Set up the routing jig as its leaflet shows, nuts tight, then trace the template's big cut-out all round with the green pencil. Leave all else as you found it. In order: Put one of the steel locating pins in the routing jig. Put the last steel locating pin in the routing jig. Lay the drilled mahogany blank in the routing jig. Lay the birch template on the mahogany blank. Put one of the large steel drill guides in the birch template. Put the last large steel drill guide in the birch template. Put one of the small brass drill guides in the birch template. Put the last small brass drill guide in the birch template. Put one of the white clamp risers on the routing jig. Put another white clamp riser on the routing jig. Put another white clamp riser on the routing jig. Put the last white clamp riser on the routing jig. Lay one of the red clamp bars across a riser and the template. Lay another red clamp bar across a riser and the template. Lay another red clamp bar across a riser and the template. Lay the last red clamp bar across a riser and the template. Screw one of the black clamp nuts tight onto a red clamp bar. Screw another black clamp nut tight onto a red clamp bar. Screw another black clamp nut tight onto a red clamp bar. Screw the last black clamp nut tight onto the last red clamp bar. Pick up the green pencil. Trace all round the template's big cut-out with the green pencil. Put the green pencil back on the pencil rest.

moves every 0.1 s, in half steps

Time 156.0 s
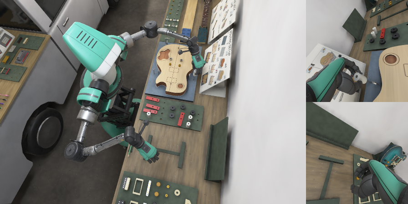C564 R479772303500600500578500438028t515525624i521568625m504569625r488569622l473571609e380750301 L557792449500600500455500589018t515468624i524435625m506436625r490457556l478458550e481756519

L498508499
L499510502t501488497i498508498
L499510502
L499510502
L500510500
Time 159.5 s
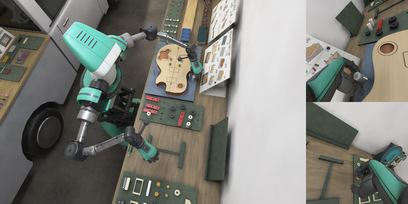C564 R479772303500600500578500438028t515525624i521568625m504569625r488569622l473571609e381750301 L557810450500600500455500589028t515473624i523429625m507431626r490457556l478458551e480763520

Li501493500m500493500r500502507l501502506
Lt500503500i501500500m500498500r500501504l500501503
Li500504500m500501500l501502503
Lr500500502l501501503
L501480498m500501500
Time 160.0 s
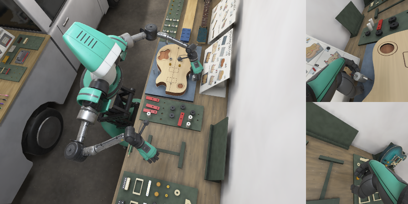C564 R479772303500600500578500438028t515525624i521568625m504569625r488569622l473571609e380750301 L557810450500600500455499589040t515480624i524425625m507425625r490459563l479461558e480763520

L500448494r500500502e504476499
L495432474r500500502l500500501
L488436440l500500501
L484454412
L481478401r500501501
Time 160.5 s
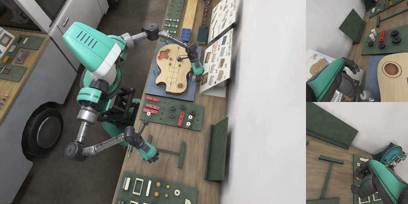C564 R479772303500600500578500438028t515525624i521568625m504569625r488569622l473571609e381750301 L555796438500600500455500589040t515481624i524426625m507425625r490459565l479461559e484758515

L480494396e524492446
L481496393e524490438
L479496392e524492432
L479500392e520492429
L479500392
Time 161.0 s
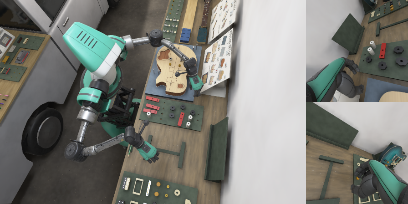C564 R479772303500600500578500438028t515525624i521568625m504569625r488569622l473571609e381750301 L549795406500600501455499589040t515481624i524426625m507425625r490460566l479461559e490755497

L479500392
L480500390
L478500388
L480506396
L484518412e490498420
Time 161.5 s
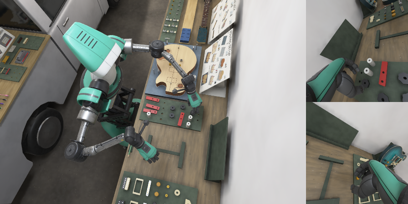C564 R479772303500600500578500438028t515525624i521568625m504569625r488569622l473571609e381750301 L544796376499600501455499589040t515481624i524426625m507425625r490460566l479461559e491755472

L491534437
L497546468
L499542489
L499520498
hold
